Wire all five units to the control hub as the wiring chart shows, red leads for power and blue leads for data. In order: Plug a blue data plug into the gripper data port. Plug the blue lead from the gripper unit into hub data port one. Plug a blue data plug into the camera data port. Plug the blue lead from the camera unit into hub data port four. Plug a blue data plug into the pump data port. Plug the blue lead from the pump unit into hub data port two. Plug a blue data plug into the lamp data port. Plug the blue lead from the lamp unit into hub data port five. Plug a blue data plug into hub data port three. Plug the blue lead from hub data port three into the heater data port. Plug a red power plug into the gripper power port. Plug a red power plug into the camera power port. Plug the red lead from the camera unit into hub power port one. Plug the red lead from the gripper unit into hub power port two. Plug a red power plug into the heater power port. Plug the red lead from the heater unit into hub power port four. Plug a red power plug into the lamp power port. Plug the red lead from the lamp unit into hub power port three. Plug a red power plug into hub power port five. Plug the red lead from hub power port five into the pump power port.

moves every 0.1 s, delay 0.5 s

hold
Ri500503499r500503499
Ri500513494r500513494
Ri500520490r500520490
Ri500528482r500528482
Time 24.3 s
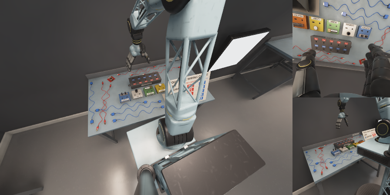C558 R485633417500600500408500461152t500408676i530590678m500590678r470590678e524506325

Ri500522485r500522485
Ri500515489r500515489
Ri500507494r500507494
hold
Rt500496498i500502498m500498500r500502498
Rt500494496i500497502r500497502
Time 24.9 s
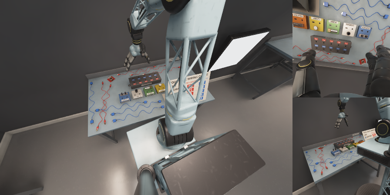C558 R485633417500600500408500461152t500408676i530609669m500590678r470609669e524506325

Rt500500499i500489508m500482506r500489508
Rt500515506i500492506m500482505r500492506
Rt500519508i500488508m500482505r500488508
Rt500518507i500484510m500484503r500484510
Rt500511503i500483509m500487501r500483509
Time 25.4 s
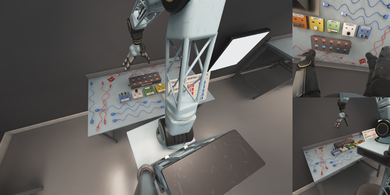C558 R485633417500600500408500461152t500406675i530621660m500589678r470621660e524506325

Rt500506501i500483508m500490501r500483508
Rt500503500i500482507m500492500r500482507
Rt500504500i500482506m500493499r500482506
Rt500506500i500482505m500494499r500482505
Rt500507501i500481504m500494499r500481504
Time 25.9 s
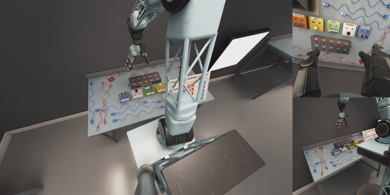C558 R485633417500600500408500461126t500419680i530601675m500568684r470601675e524506325

Rt500508501i500481503m500494499r500481503
Rt500509500i500481502m500494498r500481502
Ri500481501m500494499r500481501
Rt500508499i500481500m500495498r500481500
Rt500509499i500481499m500495498r500481499
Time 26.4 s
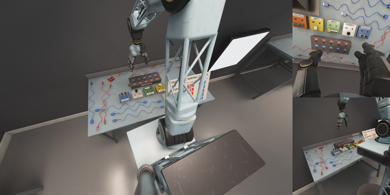C558 R485633417500600500408500461101t500429682i530571686m500553684r470571686e524506325

Rt500511498i500481499m500495498r500481499
Rt500512498i500481498m500495498r500481498
Rt500512497i500482497m500495498r500482497
Rt500511496i500482496m500496498r500482496
Rt500510496i500482495r500482495
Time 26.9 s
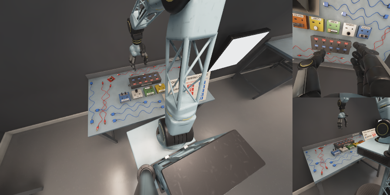C558 R485633417500600500408500461082t500439682i530542689m500545682r470542689e524506325

Ri500483494r500483494
Ri500483493r500483493
Ri500487494r500487494
Ri500490494r500490494
Ri500493495r500493495
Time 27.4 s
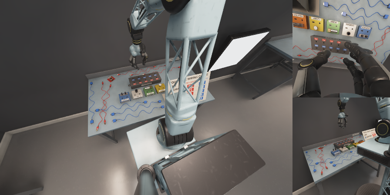C558 R485633417500600500408500461058t500456678i530515685m500537679r470515685e524506325

Ri500495496r500495496
Ri500495496r500495496
Ri500496496r500496496
Ri500496496r500496496
Ri500497496r500497496
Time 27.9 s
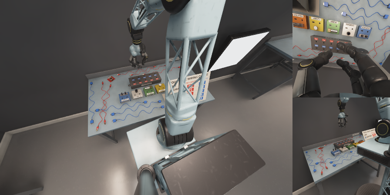C558 R485633417500600500408500461053t500461676i530494676m500537678r470494676e524506325

Ri500497496r500497496
Ri500497496r500497496
Ri500497496r500497496
Ri500497495r500497495
Ri500497495r500497495
Ri500498495r500498495
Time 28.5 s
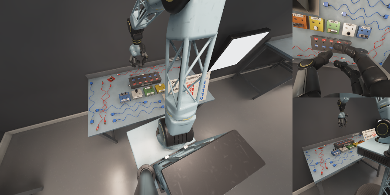C558 R485633417500600500408500461052t500461676i530485667m500537678r470485667e524506325

Ri500498495r500498495
Ri500498495r500498495
Ri500497495r500497495
Ri500497495r500497495
Ri500498495r500498495
Ri500502497r500498495
Ri500512511r500499495
Ri500512511r500499495
Ri500513510r500499495
Ri500514509r500499495
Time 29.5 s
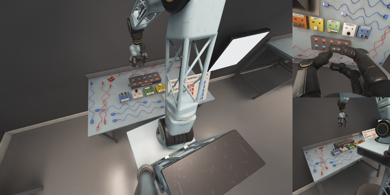C558 R485633417500600500408500461052t500461676i530477652m500537678r470477652e524506325

Ri500514509r500499495
Ri500514508r500499495
Ri500515507r500499495
Ri500516507r500499495
Ri500516506r500499495
Ri500516505r500500495
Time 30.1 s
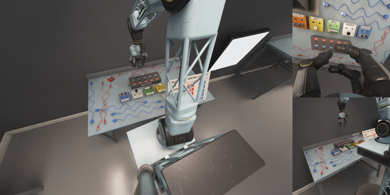C558 R485633417500600500408500461052t500461676i530490662m500537678r470475645e524506325

Ri500517505r500500495
Ri500517504r500500495
Ri500517503r500500495
R496502497499500500500i500518502r500500495
R490505492498500499500i500518501r500500495
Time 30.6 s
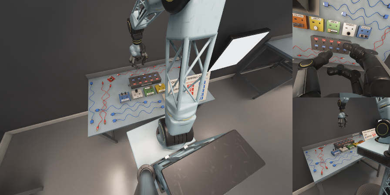C558 R485633417500600500408500461052t500461676i530515676m500537678r470474637e524506325

R483510486496500498500i500518500r500500495
R476513481495500498500i500518499r500501495
R471516478494500498500i500518498r500501495
R468517475493501497500i500518498r500501495
R466517474493501497500i500518497
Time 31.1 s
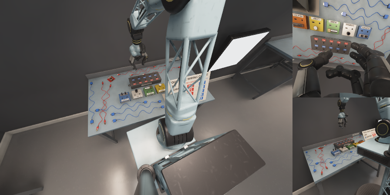C558 R484633417500600499408500461052t500461676i530540682m500537678r470473629e523506326

R466517474493500498500i500518496
R466517474493500498500i500518495
R466518473493500497500i500518494
R466517473493501497500i500517493
R467517474492501498500i500517492
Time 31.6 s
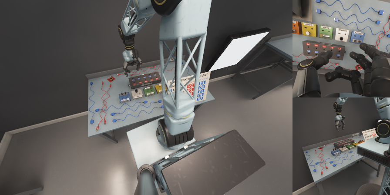C558 R471640407504599490408500462053t500461676i530567681m500537678r470474621e517508330

R468517475492500498500i500515492
R467518475493500498500i500511494
R466518473493501498500i500508496
R467518473493501498500i500505498
R468518474493500498500i500505498
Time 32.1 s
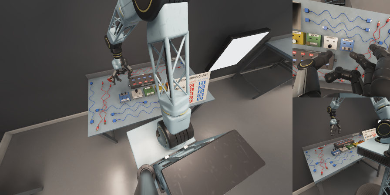C558 R453649392509597478407500462053t500461676i530594674m500537678r470475619e508513337

R467519473493500498500i500505498
R467518473493501498500i500505497
R467518474493501497500i500506496
R467518474493500498500i500506496
R467519474492500498500
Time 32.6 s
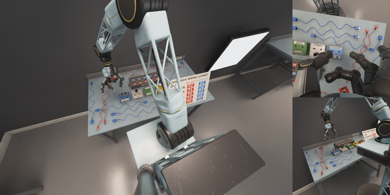C558 R437658380513593466407500463053t500461676i530610665m500537678r470475619e496522345

R467518474493501498500i500505496
R467517474493501498500i500505496e471526506
R467517473493501498500
R467517473493501498500
R467518475493501498500
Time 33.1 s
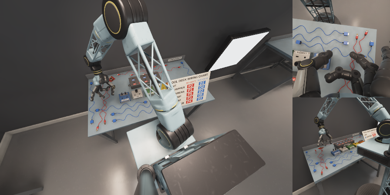C558 R419667365518587455407500464053t500461676i530618661m500537678r470475619e481533352

R467518474493501498500
R466518474493500498500
R467518474493500498500
R468518475493501498500
R470517476493501498500
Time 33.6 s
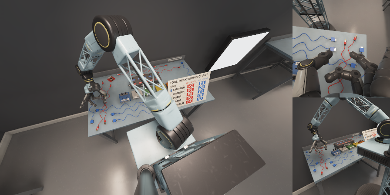C558 R400678349522579442406500465053t500461676i530627655m500537678r470475619e466548356

R475514480494501498500
R481510484496501499500
R489506491498501500500
R496502496
hold
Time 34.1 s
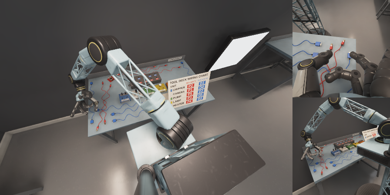C558 R382687336525570433406500465053t500461676i530627655m500537678r470475619e452567357

R500499500
hold
hold
R500505500
R501511499
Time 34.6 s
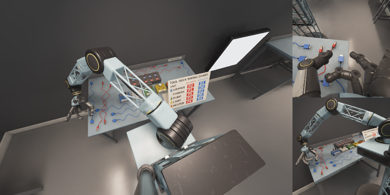C558 R373692329526564428406500466053t500461676i530627655m500537678r470475619e445577357

R501518499500501500500
R501522499500502500500
R501526499
R501528499500502500500
R500526499500502500500e494516501
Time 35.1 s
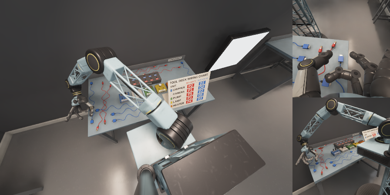C558 R373693329526565428406500466053t500461676i530627655m500537678r470475619e444578357

R501524500
R500519499500501501500
R501514499
R501506500500501500500
hold
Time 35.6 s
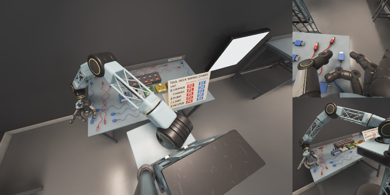C558 R373706328524564427405500469053t500461676i530627655m500537678r470475619e443585359

hold
hold
R500500500
R500502500
hold
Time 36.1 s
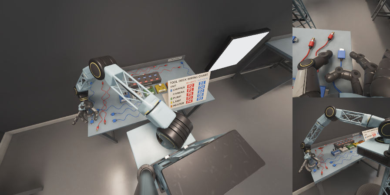C558 R373714328523564427405500470053t500461676i530627655m500537678r470475619e441592359

R500502499
R500502499
R500502500
R500502500
R500502500
R500502500
R500502501
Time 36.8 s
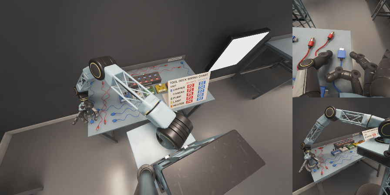C558 R373715327523564427405500470053t500461676i530627655m500537678r470475619e441592359

R501502500
R501502500
R500500500
Rt500500501
hold
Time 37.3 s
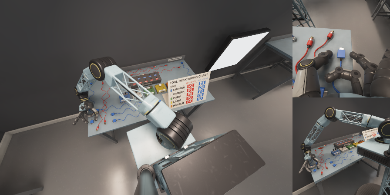C558 R373716327523564427405500470053t500461676i530627655m500537678r470475619e440593359

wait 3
Rm500490501
Rt500506500m500485498
Rt500516501m500485497
Rm500484496
Rt500513500m500487497
Rm500488497
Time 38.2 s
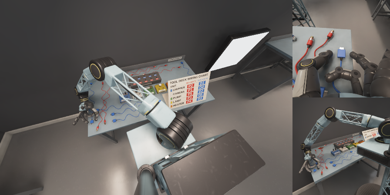C558 R373716327523564427405500470052t500461676i530627655m500537678r470475619e440593359

Rm500487496
R500501499m500487496
Rm500488496
hold
hold
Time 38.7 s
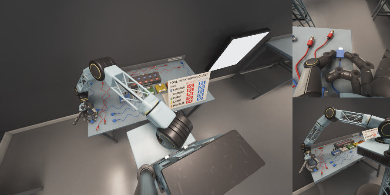C558 R373716328523564427405500470022t500473678i530627655m500518676r470475619e440593359

R501497500
R501493500
R500491500
R500491499
R500491499
R500490500
R500490500
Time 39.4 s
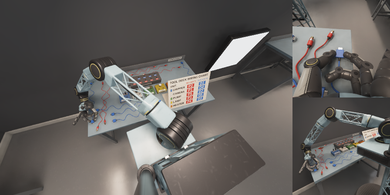C558 R373716327523564427405500470020t500472678i530627655m500516676r470475619e440593359

R500490500
R500491500
R501491500
R501494500
hold
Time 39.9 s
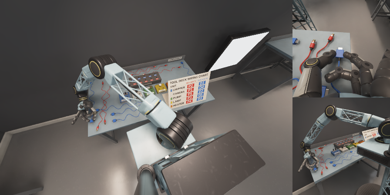C558 R373711327523564427405500470020t500472678i530627655m500516676r470475619e442589359

hold
hold
hold
hold
R504497503503500501500
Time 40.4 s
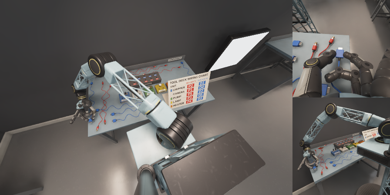C558 R373706327523564427405500470020t500472678i530627655m500516676r470475619e443586359

R509494506506500502500
R514490510509500503500
R517489512511500503500
R520487514512500504500
R521486514513500504500
R522485515514500504500
R521486515514500504500
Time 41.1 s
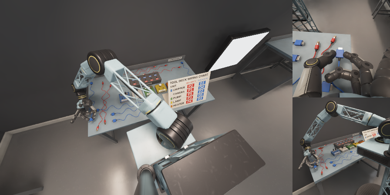C558 R375705329522567429405500470020t500472678i530627655m500516676r470475619e444582358

R522486515514500504500
R522487515514500504500
R522486514514500504500
R522486514514500504500
R522486515514500504500
